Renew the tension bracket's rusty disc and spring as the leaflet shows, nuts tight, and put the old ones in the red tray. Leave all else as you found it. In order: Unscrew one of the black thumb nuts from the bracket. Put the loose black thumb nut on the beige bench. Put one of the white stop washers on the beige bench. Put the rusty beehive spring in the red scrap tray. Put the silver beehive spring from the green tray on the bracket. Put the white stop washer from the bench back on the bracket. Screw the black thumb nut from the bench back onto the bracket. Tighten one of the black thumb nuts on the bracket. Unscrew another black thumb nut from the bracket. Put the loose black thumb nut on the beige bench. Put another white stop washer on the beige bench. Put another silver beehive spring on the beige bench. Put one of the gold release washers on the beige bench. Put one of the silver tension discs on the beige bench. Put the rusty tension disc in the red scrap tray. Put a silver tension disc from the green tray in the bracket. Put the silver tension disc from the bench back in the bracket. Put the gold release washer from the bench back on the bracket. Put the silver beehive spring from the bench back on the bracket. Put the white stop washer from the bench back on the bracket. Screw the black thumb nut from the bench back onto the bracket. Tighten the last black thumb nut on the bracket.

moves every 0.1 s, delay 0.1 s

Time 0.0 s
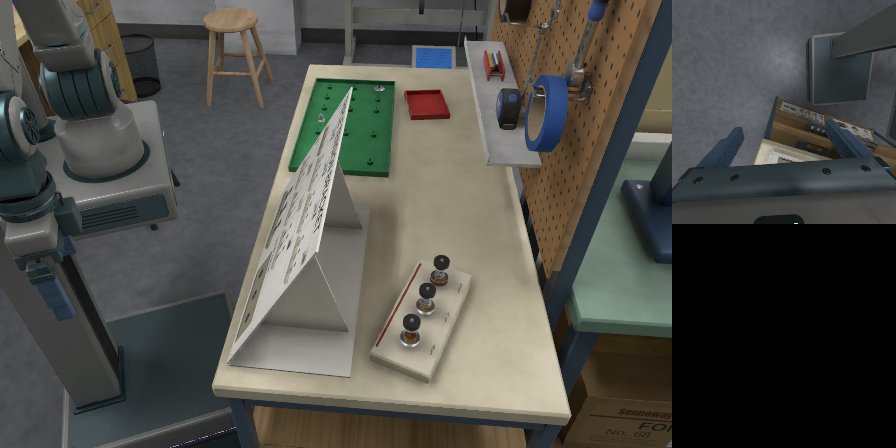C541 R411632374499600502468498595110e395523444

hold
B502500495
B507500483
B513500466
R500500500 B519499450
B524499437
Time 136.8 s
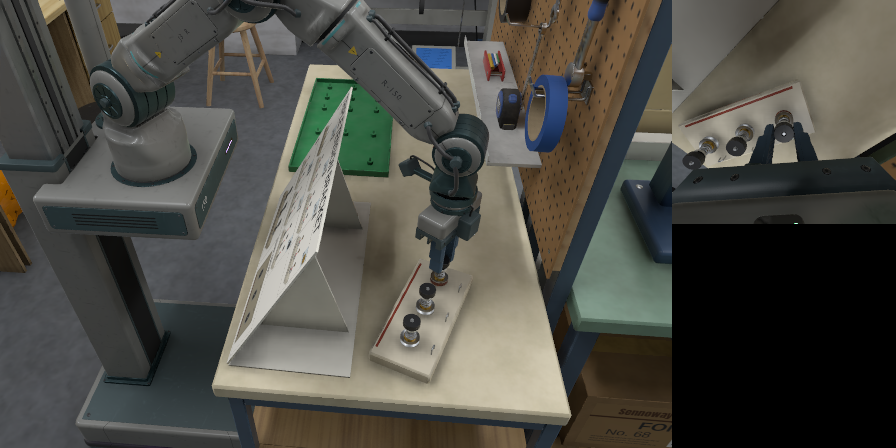C541 R544663411501600502550498587024e475554432

R501500500500441500500
R501500500500442500500
R501500500500442500500
R500500500500441500500
R500500500500441500500
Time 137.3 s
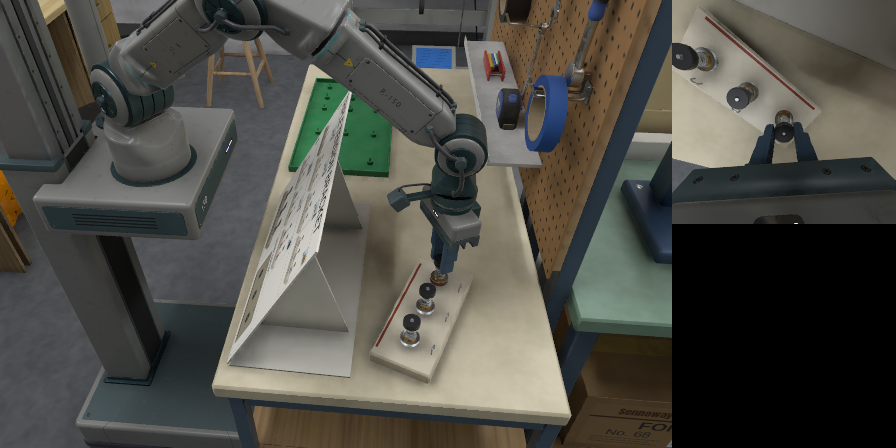C541 R544663411499600501459498591024e472556425

R500500500500442500500e492509480
R500500500500442500500
R500500500500442500500
R500500500500442500500
R500500500500441500500
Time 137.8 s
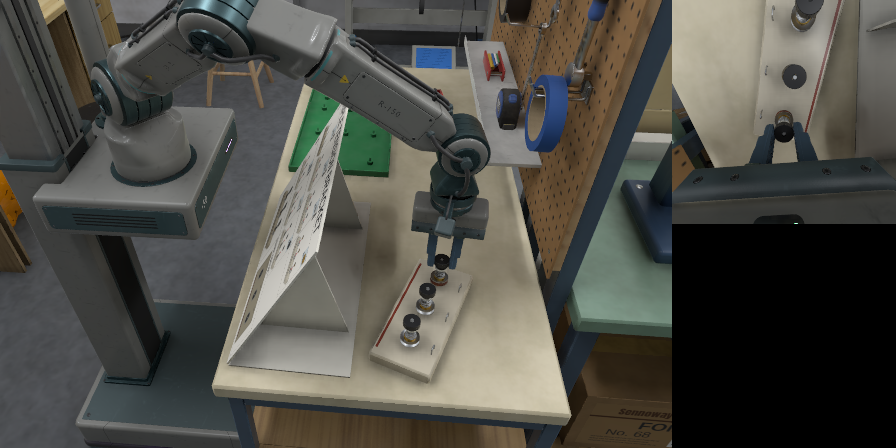C541 R544663411498600500401498510024e468561416

R500500500500441500500
R500500500500442500500
R500500500500442500500e494514484
R500500500500442500500
R500500500500445500500
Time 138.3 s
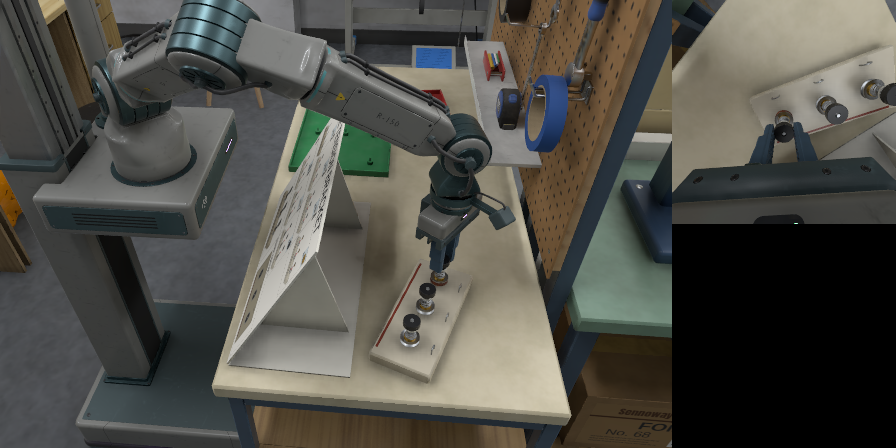C541 R544663410499600498441498419024e465566408

R500500500500464500500
hold
hold
hold
R500500499500500500514
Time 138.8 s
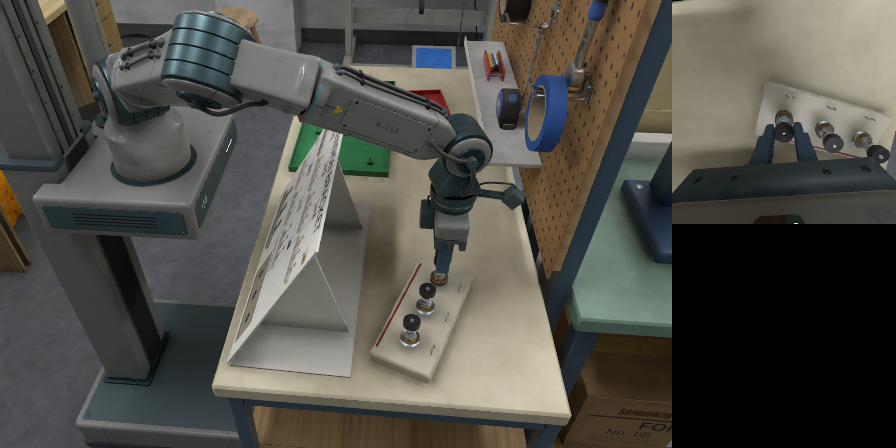C541 R544663410500600498490498401024e463570405

R500500499500500500510
R500500500
hold
hold
R500500500500500500506
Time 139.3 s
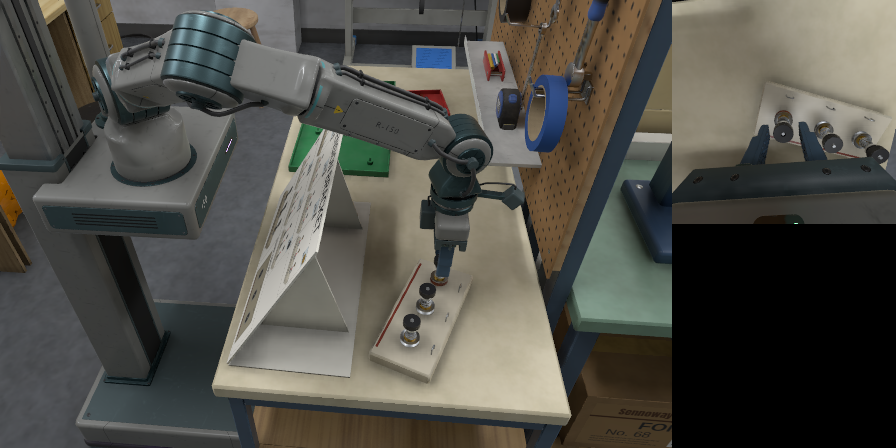C541 R544663410500600498490498401038e463570405

R500500500500500500514
hold
R500500500500510500491
R500500500500528500500
R500499501500544500500
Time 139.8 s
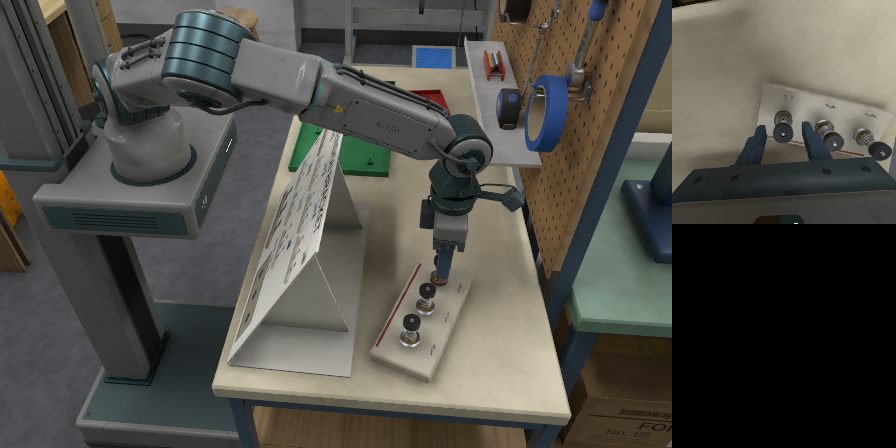C541 R544663410500600498480498402034e463570405

R500499500500554500500e504490511
R499500500500557500500
R499500499500558500500
R500499501500558500500
R501500500500559500500
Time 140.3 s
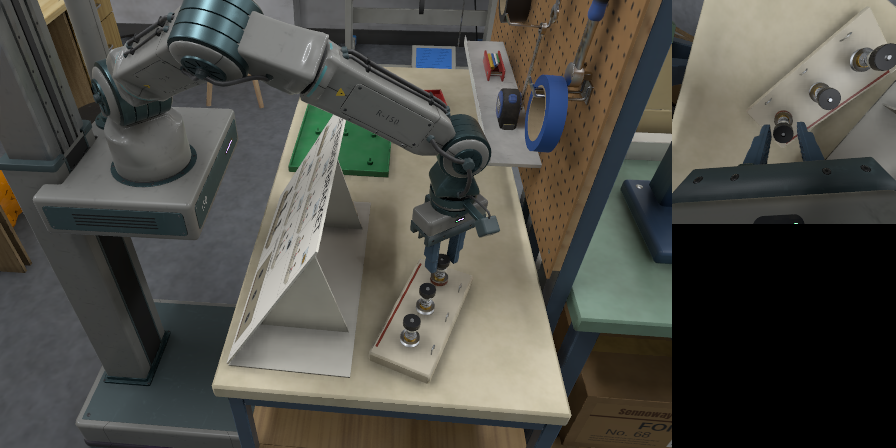C541 R543663410499600499408499461034e466564411

R500500500500559500500
R500500500500558500500e507492515
R500499501500558501500
R500500500500558501500
R500500500500559500500
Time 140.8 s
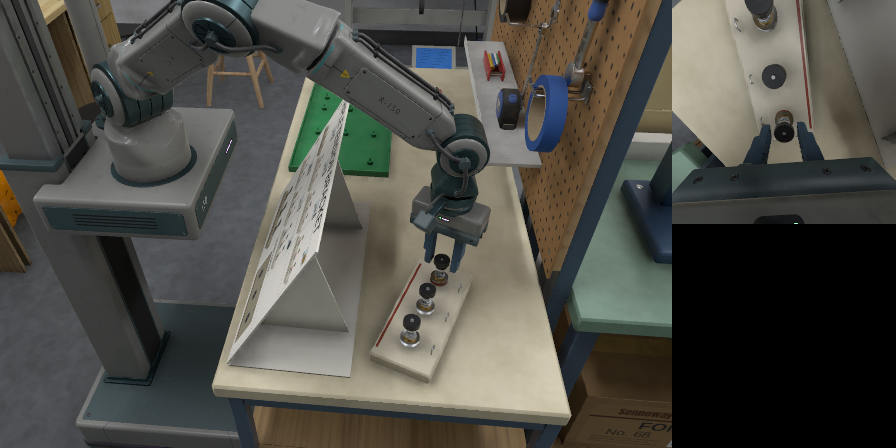C541 R544663411498600501427498568034e470558422

R500500500500559500500
R499500500500558500500
R500500500500558500500
R500499500500558500500e507495515
R500500500500558500500
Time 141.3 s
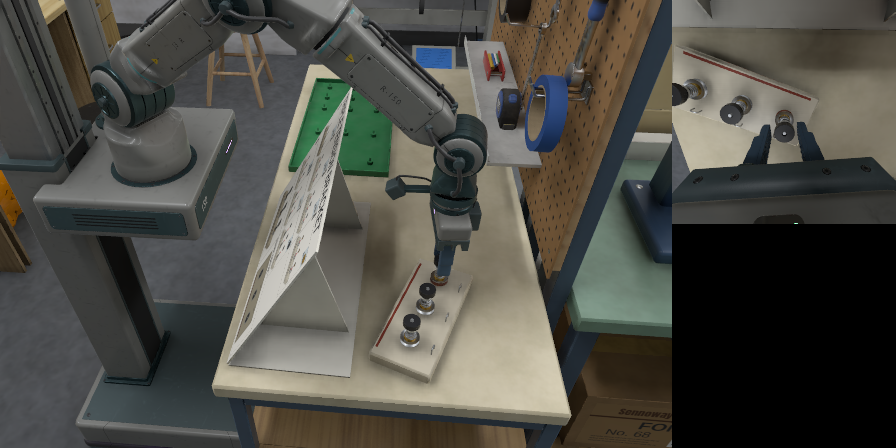C541 R544663411500600502513498599034e473555429

R500500500500558500500
R500500501500558500500
R500499500500559500500
R500500500500559500500
R500500500500558500500e507500515
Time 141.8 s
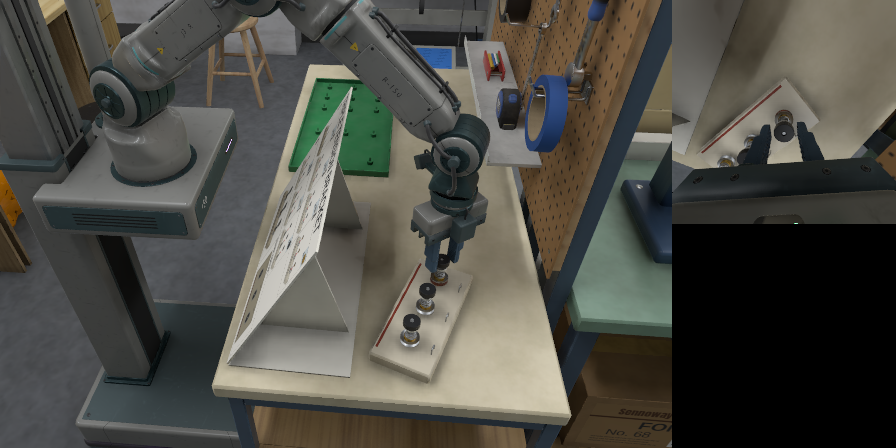C541 R545663410502600501592498538034e477554438

R500500500500558500500
R499500499500558500500
R500500500500558500500
R500500501500558500500
R500500500500558500500
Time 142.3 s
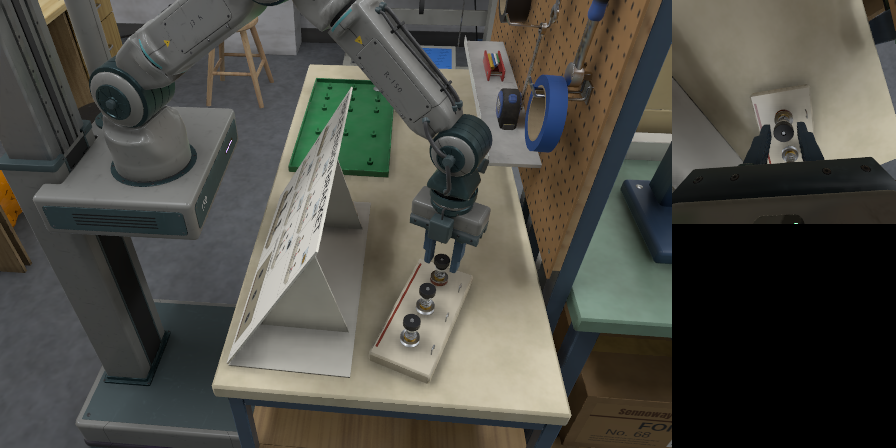C541 R544663410502600499573498432034e482554449

R500500500500558500500
R500500500500559500500
R500500500500556500500
R500500500500552500500e506505512
R500500500500538500500
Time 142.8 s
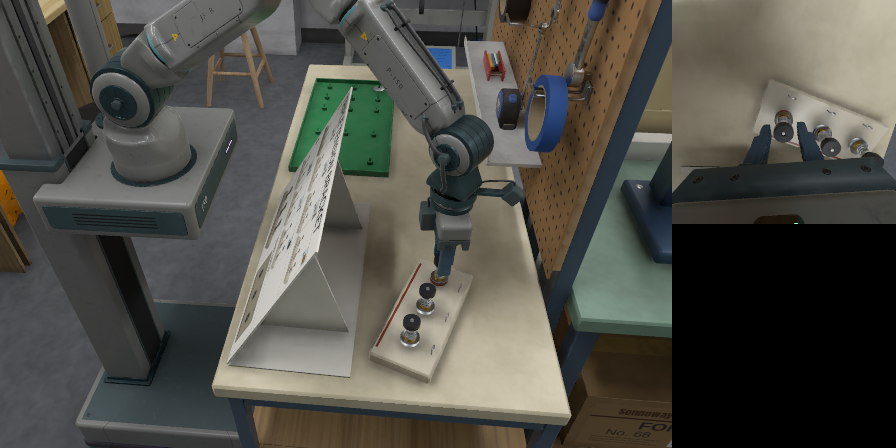C541 R544663410500600498481498402034e486557457

R499500500500519500500
hold
hold
hold
R500500500500500500475
hold
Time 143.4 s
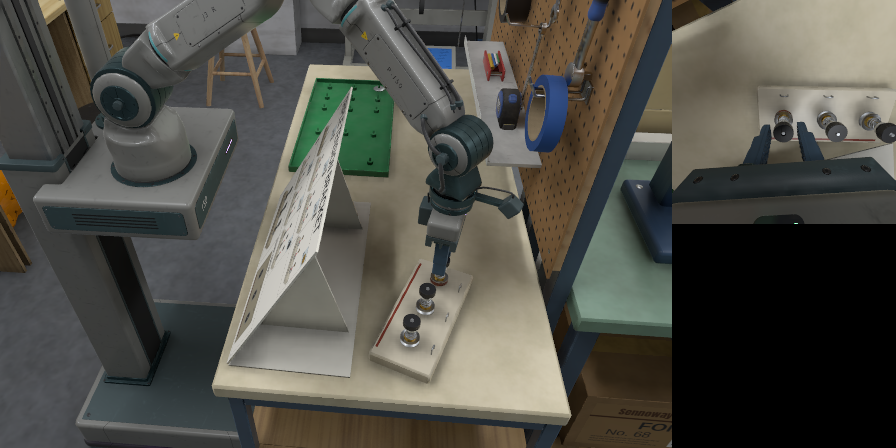C541 R544663410500600498465498406029e487557458

hold
hold
R500500499500491500500
R500500499500475500500
R500500500500460500500
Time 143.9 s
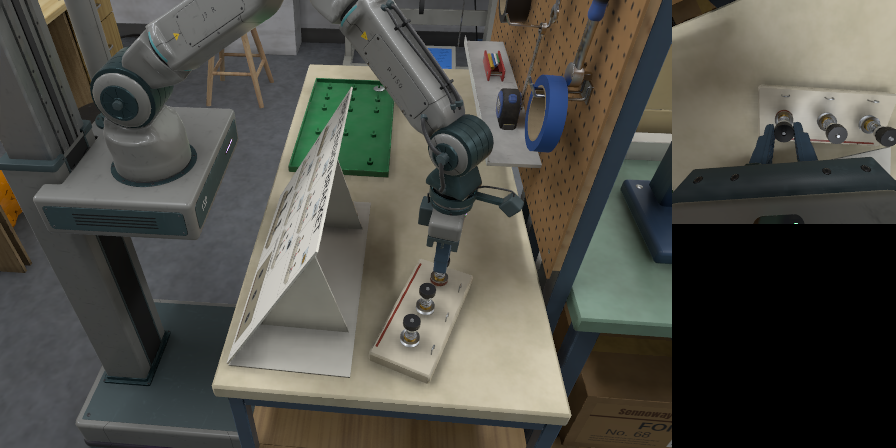C541 R544663410500600498473499404024e487557458

R500500500500449500500
R500500500500444500500
R500500500500442500500
R500500500500442500500
R500500500500441500500
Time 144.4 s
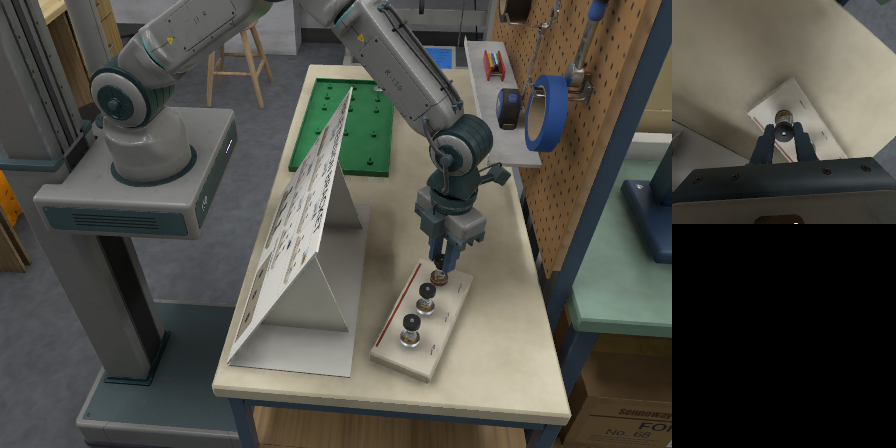C541 R544663410501600499570498428024e483554449

R500500500500441500500
R500500500500442500500e491498480
R500500500500442500500
R500499500500442500500
R500499500500442500500
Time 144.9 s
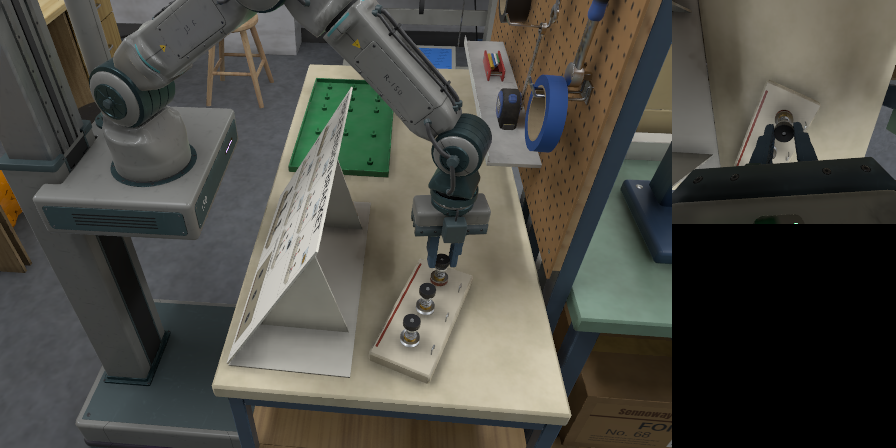C541 R544663410501600501599499514024e479554441

R500499500500441500500
R500499500500441500500
R500499500500442500500
R500499500500442500500
R500499500500442500500
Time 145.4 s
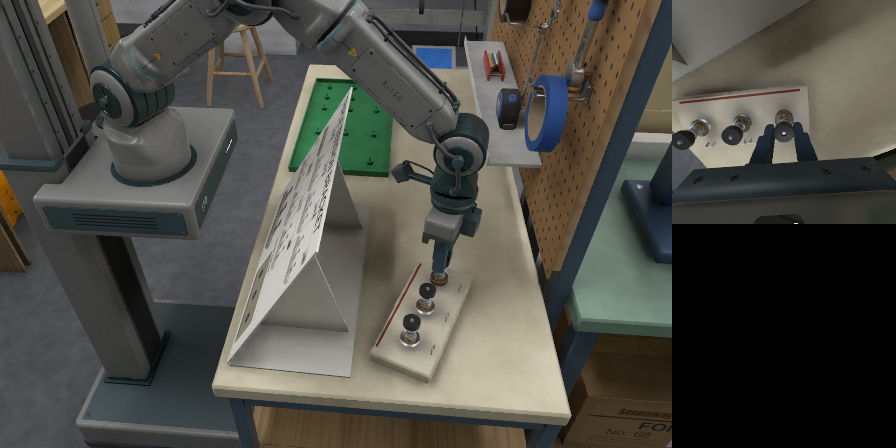C541 R544663411500600501537499593024e475554433

R500499500501441500500e490505479
R500498500501441500500
R500498500500442500500
R500498500500442500500
R500498500501442500500
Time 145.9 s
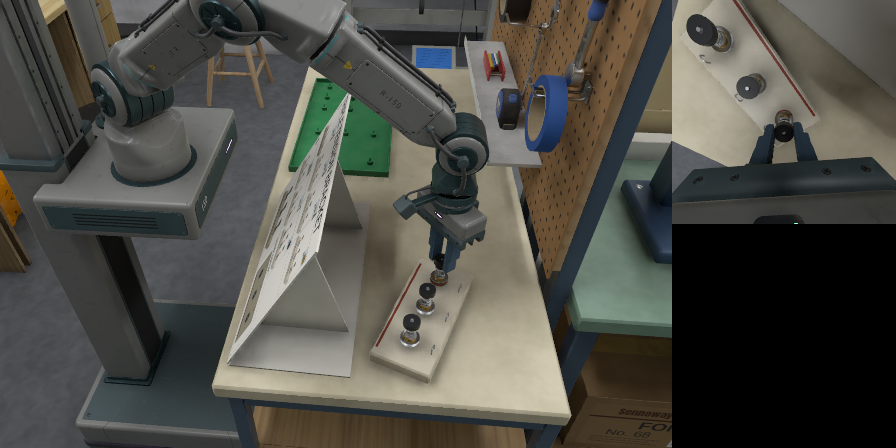C541 R544663411498600501438499579024e471557424

R500498500500442500500
R500498499500442500500
R500498499500441500500e492512481
R500498499500441500500
R501497500500442500500
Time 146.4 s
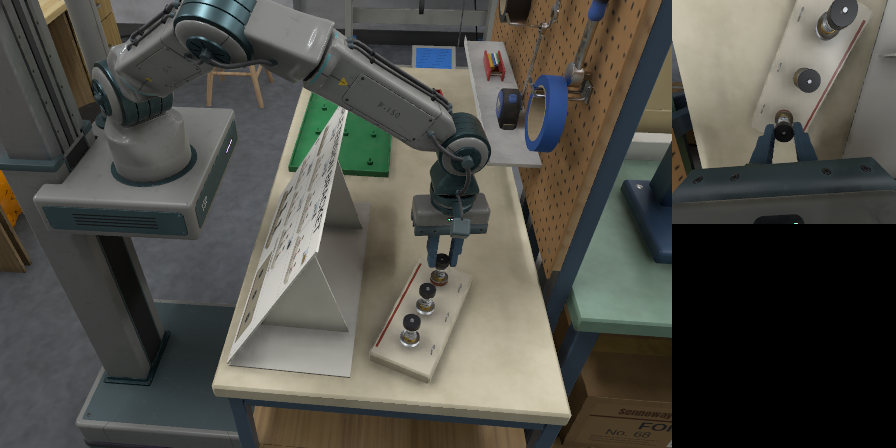C541 R544663411498600499401498486024e467561415

R500499500500442500500
R500500500500441500500
R500501500500445500500
R500501500500452500500
R500500500500466500500e497510490
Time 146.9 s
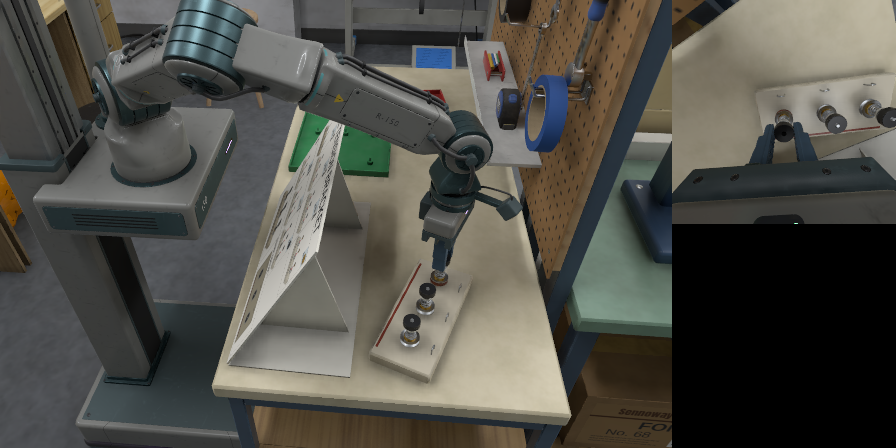C541 R544662410500600498459498409024e464567408

R500500500500483500500
hold
hold
R500494500
R500487501500501500500
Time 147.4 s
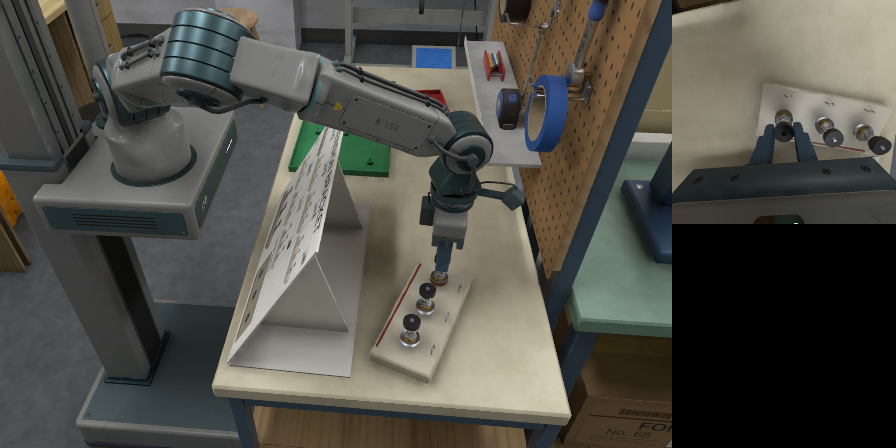C541 R544661410500600498481498402024e463569406

R500483503500507500500
R500483506500515500500
R500488511500530500500
R500493516500544500500
R501500519500552500500
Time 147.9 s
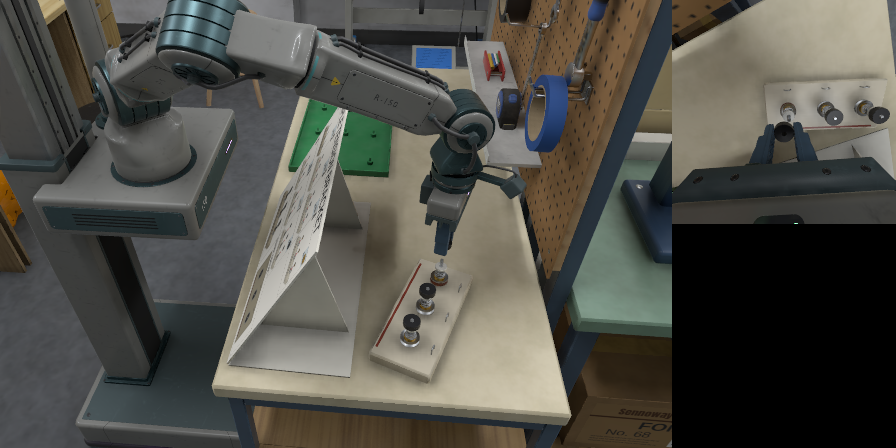C541 R544655413500600498452498412024e462564409

R502503518500554500500
R501506517500555500500
R501508516500555500500e510492518
R501510516500555500500
R501511516500556500500
